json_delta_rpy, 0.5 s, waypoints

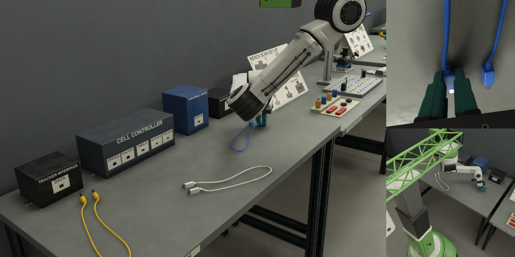R 690 -183 18, 11 -33 -94, 95 31 0, 15. Base. Camera -104 1139 629, 62 -69 -38, -75 -65 -5

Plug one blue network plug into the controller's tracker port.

{"arm": {"position": {"x": 7.7, "y": 32.2, "z": 49.1}, "rotation": {"roll": 0.1, "pitch": 0.2, "yaw": 0.0}, "grip": 0.08}, "base": {"forward": 0.4, "left": 0.1, "turn_left": 0.0}}
